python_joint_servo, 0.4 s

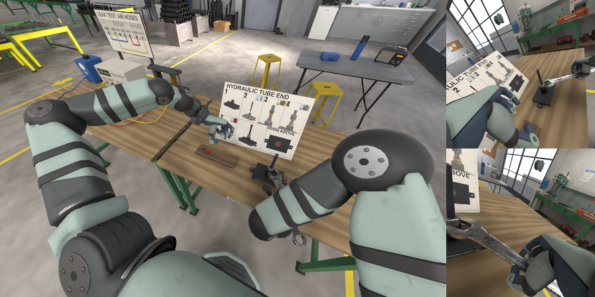R joints 124 -19 48 132 75 14 119, 407 -87 58, 39 20 -90, 53 -85 4, 10, tips 14 24 91, 14 54 92, 6 38 53, -9 36 47. L joints 132 62 56 108 42 -30 -57, 471 199 208, -24 -35 -91, -82 58 0, 26, tips 14 -13 91, 13 -66 91, 5 -36 62, -8 -34 55. Torso joints 743. Base. Head 25 49. Camera 125 36 613, 59 28 -76, 43 -90 0
right.servo_j([2.169, -0.328, 0.834, 2.305, 1.309, 0.245, 2.084])
right.gripper.move(0.010)
right.move_thumb(0.014, 0.024, 0.091)
right.move_index(0.014, 0.054, 0.092)
right.move_middle(0.006, 0.038, 0.053)
right.move_ring(-0.009, 0.036, 0.047)
left.servo_j([2.303, 1.090, 0.971, 1.876, 0.730, -0.526, -0.994])
left.gripper.move(0.026)
left.move_thumb(0.014, -0.013, 0.091)
left.move_index(0.013, -0.066, 0.091)
left.move_middle(0.005, -0.036, 0.062)
left.move_ring(-0.008, -0.034, 0.055)
torso.move(0.743)
base.move(0.000, 0.000, 0.000)
head.move(0.442, 0.859)

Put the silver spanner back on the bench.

right.servo_j([2.176, -0.323, 0.838, 2.321, 1.313, 0.238, 2.098])
right.gripper.move(0.000)
right.move_thumb(0.016, 0.045, 0.079)
right.move_index(0.020, 0.032, 0.078)
right.move_ring(-0.008, 0.036, 0.047)
left.servo_j([2.304, 1.090, 0.971, 1.878, 0.730, -0.525, -0.994])
left.move_middle(0.005, -0.036, 0.061)
